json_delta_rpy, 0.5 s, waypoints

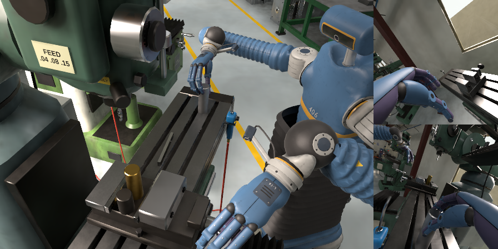R 580 -78 96, 9 55 -83, 81 45 39, 36, tips 14 20 146, 24 71 143, 6 72 142, -10 65 137. L 778 573 231, 47 0 -88, -72 -58 -38, 65, tips 15 -1 143, 23 -82 142, 6 -82 142, -10 -82 138. Camera 907 831 733, -21 -74 -64, -96 27 0

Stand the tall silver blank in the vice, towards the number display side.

{"right": {"position": {"x": 6.9, "y": 8.0, "z": 45.7}, "rotation": {"roll": -0.1, "pitch": -0.4, "yaw": -3.2}, "grip": 0.18, "thumb": {"thumb_x": 3.7, "thumb_y": 38.5, "thumb_z": -4.2}, "index": {"index_x": -3.6, "index_y": -27.5, "index_z": -9.4}, "middle": {"middle_x": -0.2, "middle_y": -16.5, "middle_z": -5.6}, "ring": {"ring_x": 0.0, "ring_y": 0.3, "ring_z": 0.0}}, "left": {"position": {"x": -0.1, "y": -0.2, "z": 0.1}, "thumb": {"thumb_x": -0.3, "thumb_y": 0.8, "thumb_z": -0.1}, "index": {"index_x": -0.1, "index_y": -0.6, "index_z": 0.1}, "middle": {"middle_x": 0.0, "middle_y": 0.0, "middle_z": 0.6}}}
